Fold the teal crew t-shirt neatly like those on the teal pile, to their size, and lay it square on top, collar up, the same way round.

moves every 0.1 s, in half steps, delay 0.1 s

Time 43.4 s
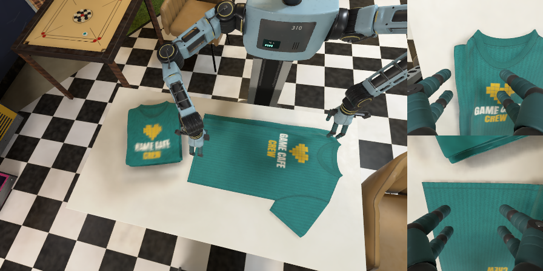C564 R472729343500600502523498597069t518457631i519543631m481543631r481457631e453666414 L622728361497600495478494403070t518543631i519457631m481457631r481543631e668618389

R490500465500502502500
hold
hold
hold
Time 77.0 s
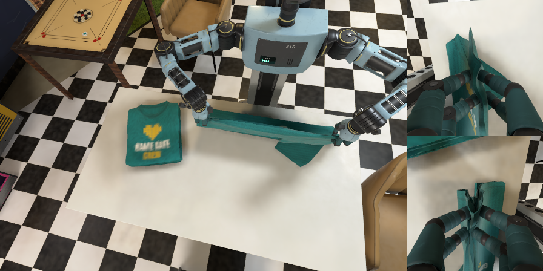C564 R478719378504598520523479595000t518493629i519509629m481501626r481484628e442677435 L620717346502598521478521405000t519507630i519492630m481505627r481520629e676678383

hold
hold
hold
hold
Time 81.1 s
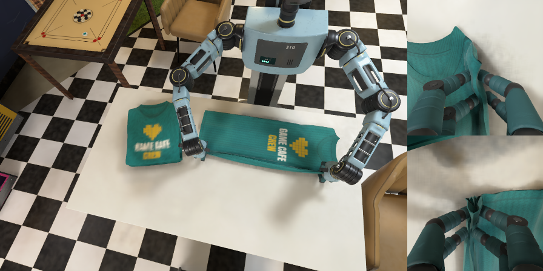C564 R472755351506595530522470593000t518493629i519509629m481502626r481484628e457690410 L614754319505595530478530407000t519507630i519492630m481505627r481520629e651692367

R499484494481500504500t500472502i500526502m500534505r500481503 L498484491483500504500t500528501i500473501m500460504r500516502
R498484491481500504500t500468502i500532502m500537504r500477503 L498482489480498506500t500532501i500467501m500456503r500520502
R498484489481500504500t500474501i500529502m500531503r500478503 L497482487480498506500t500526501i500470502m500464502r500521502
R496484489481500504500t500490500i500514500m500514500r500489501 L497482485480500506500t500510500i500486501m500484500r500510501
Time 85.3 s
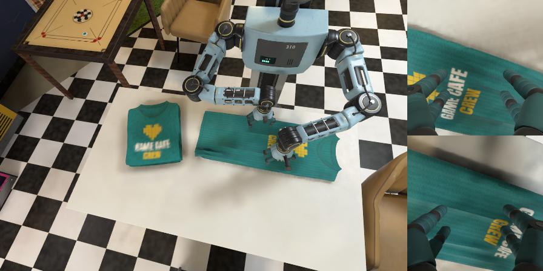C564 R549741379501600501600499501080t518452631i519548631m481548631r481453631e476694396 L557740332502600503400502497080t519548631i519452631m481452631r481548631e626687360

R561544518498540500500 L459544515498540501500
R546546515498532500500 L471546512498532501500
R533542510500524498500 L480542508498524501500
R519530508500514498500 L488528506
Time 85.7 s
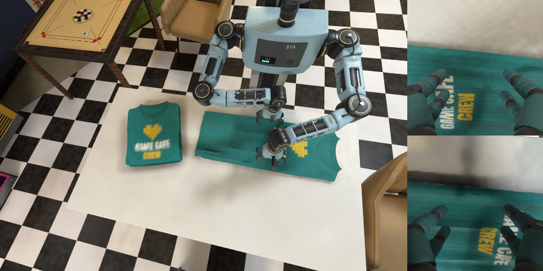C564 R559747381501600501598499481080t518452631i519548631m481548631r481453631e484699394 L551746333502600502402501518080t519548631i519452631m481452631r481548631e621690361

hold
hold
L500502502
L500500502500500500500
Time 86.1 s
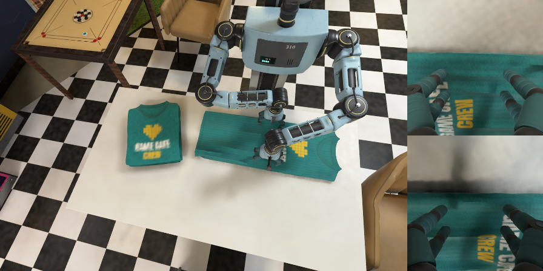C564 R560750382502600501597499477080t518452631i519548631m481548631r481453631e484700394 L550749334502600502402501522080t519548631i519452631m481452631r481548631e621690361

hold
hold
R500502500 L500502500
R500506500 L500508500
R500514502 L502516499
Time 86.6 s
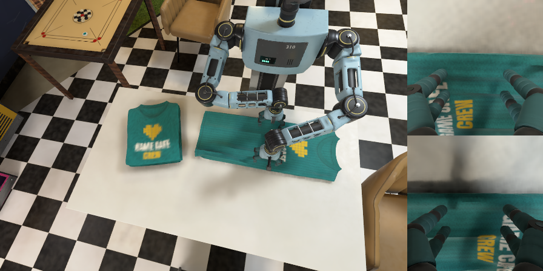C564 R560751382502600501597499477080t518452631i519548631m481548631r481453631e484700394 L550749333502600502402501522080t519548631i519452631m481452631r481548631e620691361

R501520502 L502520499
R501522502e502502500 L502524500
R501524502 L500526500
R500522500 L500524502
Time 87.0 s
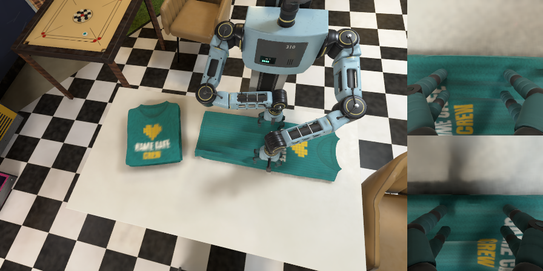C564 R560754382502600501597499477080t518452631i519548631m481548631r481453631e485701394 L550753333502600502402501522080t519548631i519452631m481452631r481548631e620692362

R500520500 L500522502
R498516500 L500518502
R500512500 L501514502
hold
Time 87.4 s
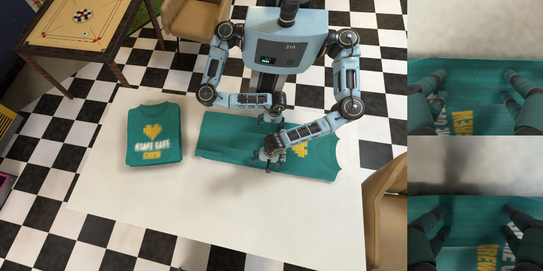C564 R560757381502600501597499477080t518452631i519548631m481548631r481453631e485702395 L550756333502600502402501522080t519548631i519452631m481452631r481548631e620693362

hold
hold
Rt500505500i500495500m500494500r500505500 Lt500493500i500507500m500506500r500494500
R500502502t500511500i500489500m500488500r500512500 Lt500487500i500513500m500512500r500488500
Rt500511500i500489500m500488500 Lt500487500m500512500r500488500
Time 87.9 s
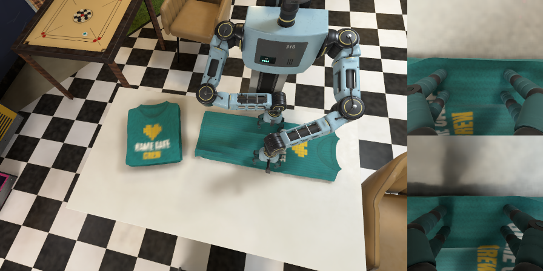C564 R560757381502600501597499477077t518454631i519547631m481546631r481454631e485702395 L550756333502600502402501522076t519546631i519454631m481453631r481547631e620693362

Rt500512500i500489500m500488500r500512500 Lt500488500i500513500m500512500r500488500
Rt500512500i500489500m500488500r500512500 L500504500t500489500i500512500m500512500r500488500
Rt500507500i500492500m500494500r500506500 Lt500495500i500505500m500510500r500494500
Rt500504499i500493499m500494499r500506499 Lt500495500i500505500m500505500r500495500
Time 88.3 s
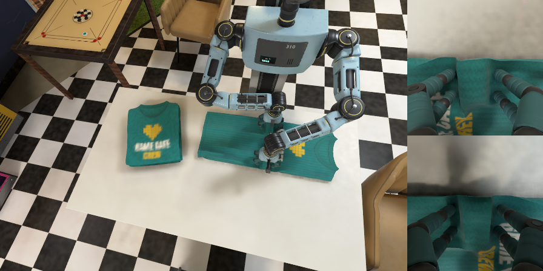C564 R560757381502600501597499477052t518467631i519535631m481533631r481467631e484702395 L550756333502600502402501522049t519532631i519467631m481466631r481534631e620693362

Rt500507499i500488498m500488498r500512498 Lt500499500i500501500m500501500r500499500
Rt500508498i500487497m500486497r500513497 Lt500496499i500506499m500505499r500494499
Rt500508499i500488498m500488498r500512498 Lt500493499i500511498m500511498r500489498
Rt500508498i500490498m500490498r500510498 Lt500492499i500513498m500513498r500487498
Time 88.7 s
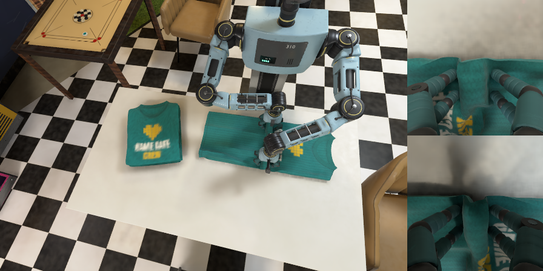C564 R560757381502600501597499477034t518474630i519525629m481523629r481477629e484702395 L550756333502600502402501522044t519529631i519469630m481469631r481531631e620693362

Rt500504500i500496500m500496500r500504500 Lt500493499i500511498m500511498r500489498
Ri500499501r500501501 Lt500494499i500508499m500507499
Rm500501501 Lt500496500i500503500m500503500r500497500
Rt500500501i500502501m500501501r500499501 Lt500498501i500500501m500500501r500499501
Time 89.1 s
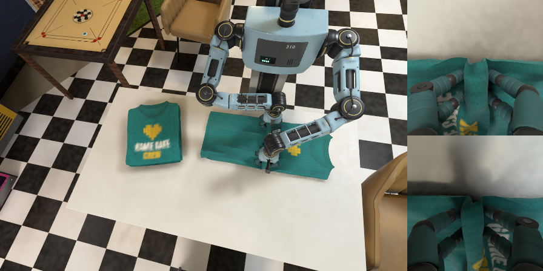C564 R560757381502600501597499477024t518479630i519519629m481518629r481482629e484702395 L550756333501600502402501522025t519521629i519480629m481480629r481520629e620694362

Ri500502501m500502501r500498501 Lr500500501
Li500499501m500499501r500501501
Rm500501501
Rm500501501 Li500499501m500499501
Lr500501501
Rt500503500i500497500m500497500r500503500 Lt500497500i500503500m500503500r500497500
Rt500506499i500492498m500492498r500508498 Lt500494498i500508498m500508498r500492498
Rt500507498i500490497m500490497r500510497 Lt500492498i500510497m500510497r500489497
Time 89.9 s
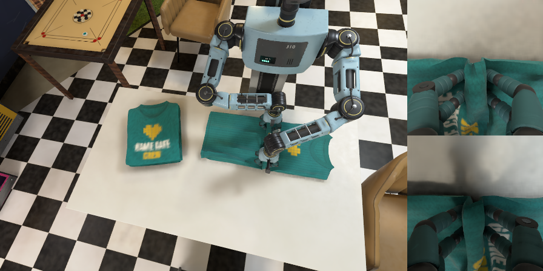C564 R560757381502600501597499477021t518481630i519519630m481517630r481483630e484702395 L550756333501600502402501522021t519519630i519481630m481481630r481519630e620693362

Rt500507498i500490497m500490497r500510497 Li500510497m500510497
Rt500506499m500492498 Lt500495499i500508498r500492498
Ri500495499m500493498r500507498 Lt500496499m500506498r500493498
Rt500504499i500495499m500493498r500507498 Lt500495499
Rt500504499i500494499m500492498 Li500506498m500506498r500493498
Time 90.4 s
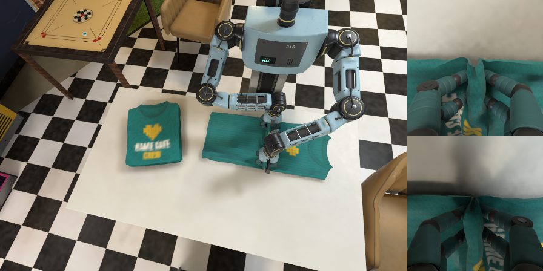C564 R560757381502600501597499477008t518487629i519512629m481512629r481488629e484702395 L550756333501600502402501522011t519514629i519487629m481487628r481513629e620694362

Rr500507498
Rt500504499r500508498 Li500507498
Ri500494498m500492497 Lm500507498r500493498
Rt500512495i500483492m500481491r500519491 Lt500488495i500518492m500518493r500482492
Rt500521488i500469480m500467479r500532479 Lt500478489i500531481m500531482r500469481
Rt500526484i500464473m500462471r500538471 Lt500474484i500537473m500536474r500463473
Rm500463472 Lt500475485m500536474r500463473
Ri500465474 Li500536474
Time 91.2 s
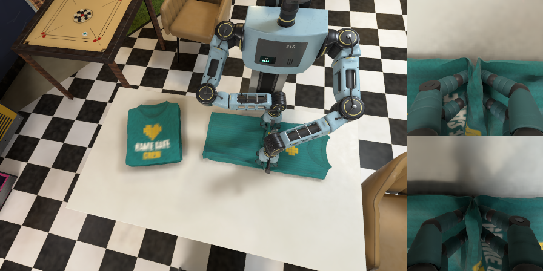C564 R560757381502600501597499476003t518490628i519509628m481510629r481490629e484702395 L550756333502600502403501522005t519510628i519490628m481490628r481511629e620693362

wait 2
R500494502 L501494502
R500484502 L501482502
R501466502 L500466502
R501452502 L500452502
R501442502 L500442502
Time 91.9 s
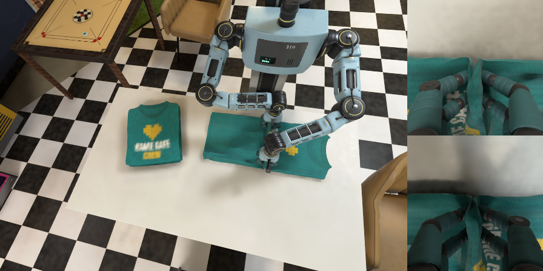C564 R560753381502600501597498476003t518490628i519509628m481510629r481490629e484700394 L550753333502600502402501522005t519510628i519490628m481490628r481511628e620692361

R501438504 L501438502
R501438502 L500436500
R500436502 L500436500
R500438502 L500434500
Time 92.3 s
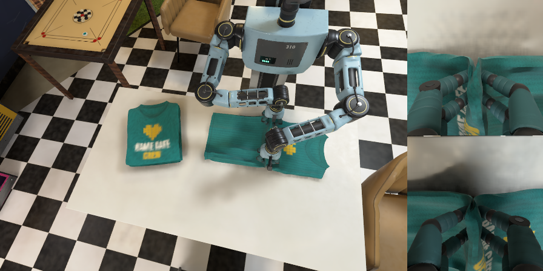C564 R560744382502600501597498476003t518490628i519509628m481510629r481490629e485697393 L550743333501600502402501522005t519510628i519490628m481490628r481511628e621688361

R500438502 L501436502
R500438502e499458487 L501434502
R500438502e499444485 L501436502
R500436502e501442486 L500436502
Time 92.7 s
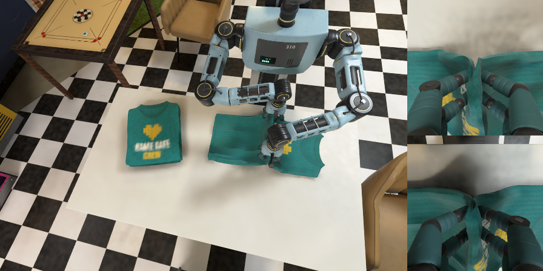C564 R560735382502600501597498477003t518490628i519509628m481510629r481490629e485691391 L550733333501600502402501522005t519510628i519490628m481490628r481511628e621684360

R501436504e501440488 L500438502
R501436504e500436490 L498436501
R501438502e502444492 L498438501
R501442502e501450494 L498440501
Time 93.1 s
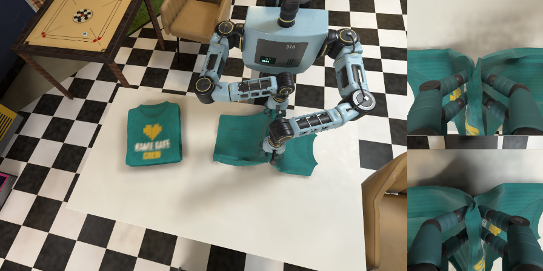C564 R560725382502600501597498477003t518490628i519509628m481510629r481490629e485682389 L550724333502600502402501522005t519510628i519490628m481490628r481511628e620679359

R501448502e501452496 L498446501
R501456502e499458498 L500456502
R501466502e500460500 L500464502
R501478502
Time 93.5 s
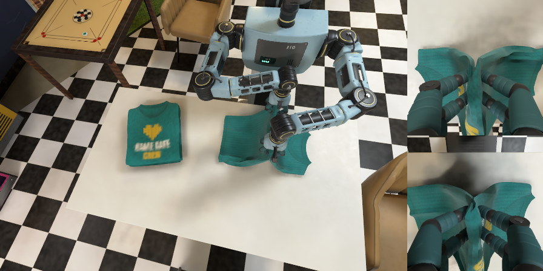C564 R561718382502600501597498477003t518490628i519509628m481510629r481490629e485675389 L550717333502600502402501522005t519510628i519490628m481490628r481511628e619676359

hold
hold
hold
R500498502
hold
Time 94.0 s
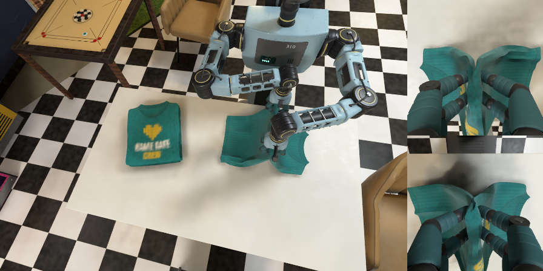C564 R561716382502600501597499477003t518490628i519509628m481510629r481490629e485673389 L549715333502600502402501522005t519510628i519490628m481490628r481511628e619675359

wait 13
R500496502 L500494502
R500488502e500488500 L500486502e498490500
R500474502e500474500 L500472502e498476500
R500456502e500458500 L501456502e498460500
R501442502e500444500 L501440502e498446500
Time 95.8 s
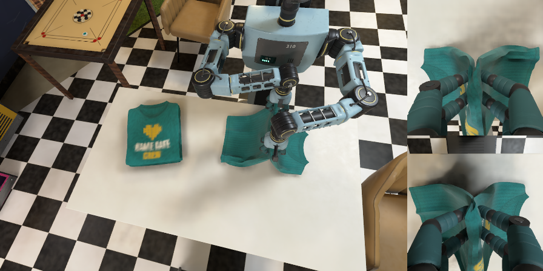C564 R561714382502600501597499477003t518490628i519509628m481510629r481490629e485670389 L549713332502600502402501522005t519510628i519490628m481490628r481511628e619672359

R501428502e500436500 L501428502e496438499
R501428502e500436500 L501428502e498436500
R500432502e500440500 L500432502e496438501
R500440502e500444500 L499440504e496442499
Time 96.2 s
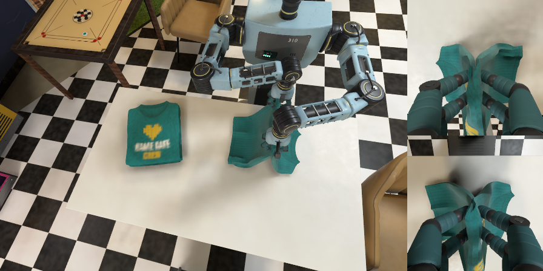C564 R561704382502600501597498476003t518490628i519509628m481510629r481490629e485661389 L550703332502600502402501522005t519510628i519490628m481490628r481511628e619663359

R500442502e500444500 L499442504e498442500
R499438504e500440500 L499438504e498440500
R501436504e500436500 L501434502e498436500
R501436504e500436500 L501436502e498436500
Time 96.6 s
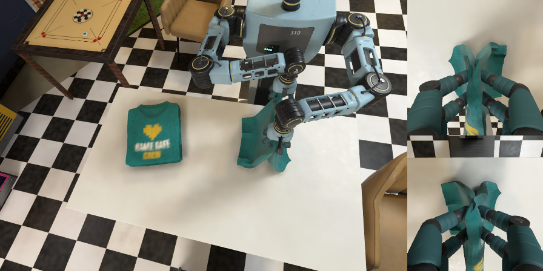C564 R560695382502600501597499477003t518490628i519509628m481510629r481490629e485652389 L549694332502600502402501522005t519510628i519490628m481490628r481511628e619654359

R501434502e500436500 L501434502e498436500
R500436502e500438500 L500436502e498438500
R500436502e500438500 L500436502e498438500
R500438502e498438500 L500438502e498438500
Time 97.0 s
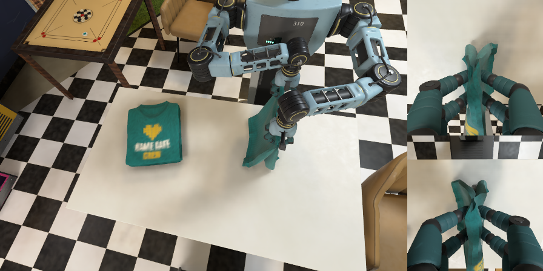C564 R561685382502600501597499477003t518490628i519509628m481510629r481490629e485642389 L550684332502600502402501522005t519510628i519490628m481490628r481511628e619644359

R500446502e498440500 L500444502e498440500
R501458504e500452500 L501458504e500452500
R501474504 L501474502
hold
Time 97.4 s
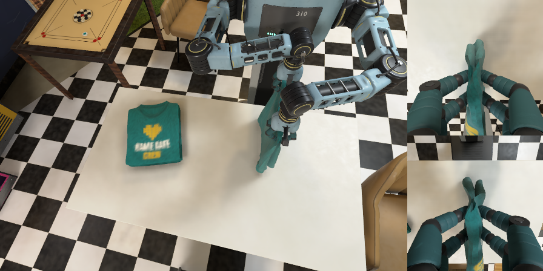C564 R561677382502600501597499477003t518490628i519509628m481510629r481490629e485634389 L549676332502600502402501522005t519510628i519490628m481490628r481511628e619636359

R500494502
hold
hold
L499496504
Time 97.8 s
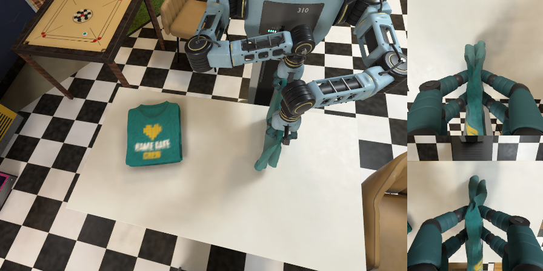C564 R561677382502600501597499477003t518490628i519509628m481510629r481490629e485633389 L550676332502600502402501522005t519510628i519490628m481490628r481511628e619635359

hold
hold
hold
hold
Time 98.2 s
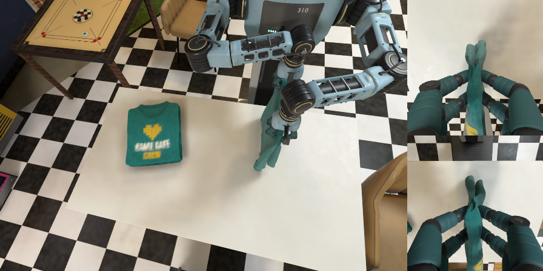C564 R561677382502600501597499477003t518490628i519509628m481510629r481490629e485633389 L549675332502600502402501522005t519510628i519490628m481490628r481511628e619635359

hold
hold
hold
hold
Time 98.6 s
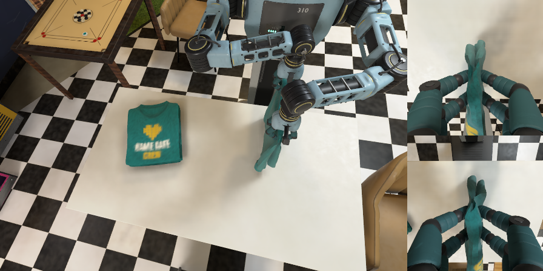C564 R561677382502600501597499477003t518490628i519509628m481510629r481490629e485633389 L549675332502600502402501522005t519510628i519490628m481490628r481511628e619635359

hold
hold
hold
hold
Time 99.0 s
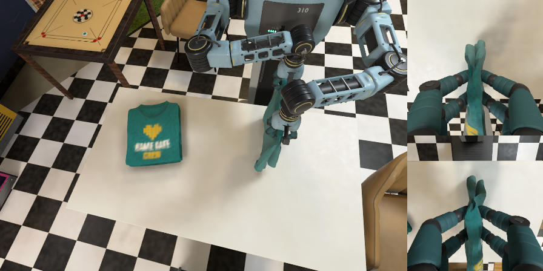C564 R561677382502600501597499477003t518490628i519509628m481510629r481490629e485633389 L549675332502600502402501522005t519510628i519490628m481490628r481511628e619635359

hold
hold
hold
hold
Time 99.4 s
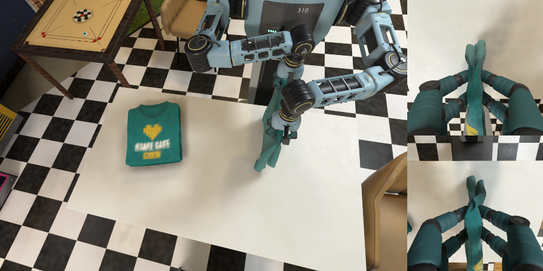C564 R561677382502600501597499477003t518490628i519509628m481510629r481490629e485633389 L549675332502600502402501522005t519510628i519490628m481490628r481511628e619635359

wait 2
R495492505500496500500 L505492503500496500500
R488486507500490500500 L511486505500490500500
R479476512500480500500 L519476506500480500500
R473470512500474500500 L523470507500474500500
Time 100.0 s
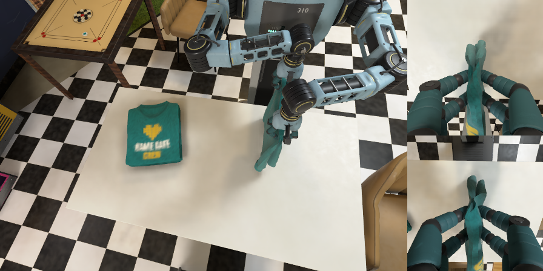C564 R559675382502600501598498480003t518490628i519509628m481510629r481490629e484633389 L551674333502600502402501518005t519510628i519490628m481490628r481511628e620635359

R468466515500468500500e470476516 L526466512500468500500e523482497
R466464515500466500500e465460519 L525464516500466500500e524470502
R463466516500466502500 L525464518500466500500e526464502
R463466518500466502500 L524464522500466500500e524466502
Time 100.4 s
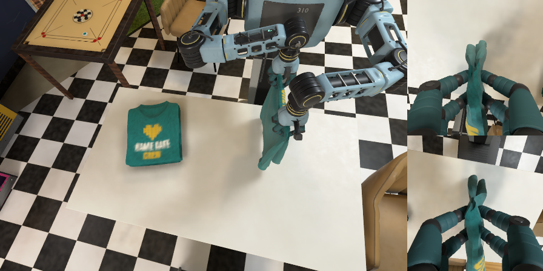C564 R554670384502600501600498497003t519490628i519509628m481510629r481490629e479629392 L554669334501600502400501501005t518510628i519490628m481490628r481511628e624631359

R463466518500466502500 L521466523500466500500e522464503
R465468519500464500500e466480521 L521466523502464500500e521468505
R465470519500466500500e465476525 L519470525502464500500
R462470520500466500500e465476527 L516470526502466500500
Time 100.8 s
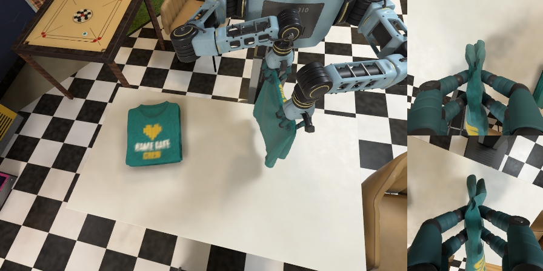C564 R548665387502600501599498515003t519490628i519509628m481510629r481490629e473625395 L558664338500600502401501483005t518510628i519490628m481490628r481510628e629626360

R461472520502466500500e465482527 L514472528500466500500
R461474520502464500500 L511472531500466498500e511476505
R459474517502464500500 L508472535500464498500e511470507
R457474517500464500500e464492533 L508474537502464499500e511466507
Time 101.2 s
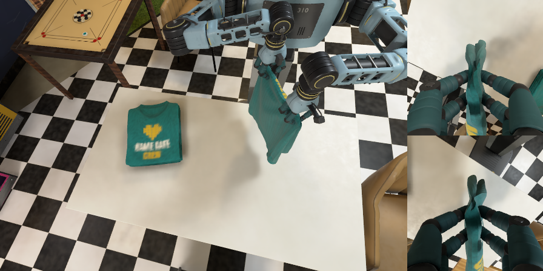C564 R542661389502600502594498533003t519490628i519509628m481510629r481490629e468623399 L559660342500600502406501466004t518510628i519490628m481490628r481510628e631623361

R455476518500466500500e460484538 L509474541502464499500
R453478518502466500500e458488540 L508474543502466499500
R454478520502466500500e460494538 L505476548502466499500
R454478520502466499500e462500538 L503478550502466499500
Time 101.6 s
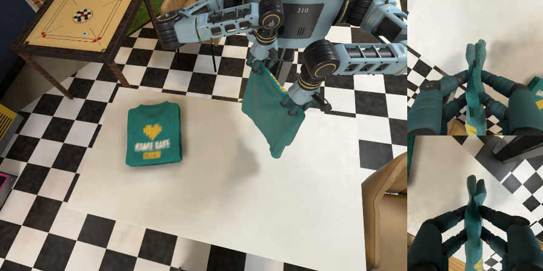C564 R535658392502600502587497549003t519490628i519509628m481510629r481490629e461621405 L560656348500600503414502450004t518510628i519490628m481490628r481510628e633619362

R454480520502464499500e465506537 L500478553502464499500
R455480518502464500500 L499480555502464499500
R454482520502464500500e466500541 L500482560502464499500
R456482521500466500500e467494546 L500484562502466499500
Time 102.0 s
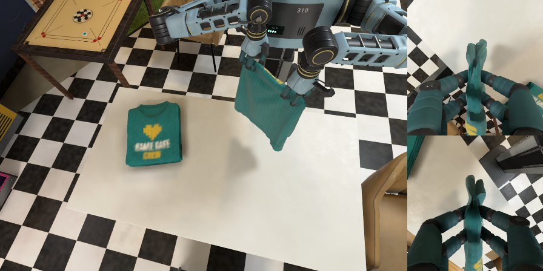C564 R528655394502600503576496564003t519490628i519509628m481510629r481490629e456622411 L560653356500600504424503435004t518510628i519490628m481490628r481510628e633617362

R456484521500466498500e466496550 L502482560502466499500
R459484519500466498500e472502543 L502482560502466499500
R461486518502466500500e475506535 L500484560502464499500
R463486516502464500500 L500486560502464499500
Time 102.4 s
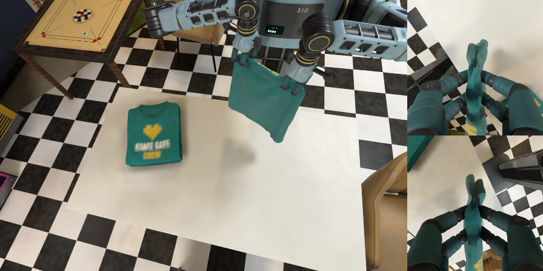C564 R521652397503600504564495577003t519490628i519509628m481510629r481491629e451622418 L560651366500600505437504422004t518510628i519490628m481490628r481510628e633614363

R466486515502464500500 L498488561502464499500
R466486515502464500500 L498488563502466499500
R468488515502466500500 L497488565502466499500
R467488517502466500500e484500533 L495490565502466499500
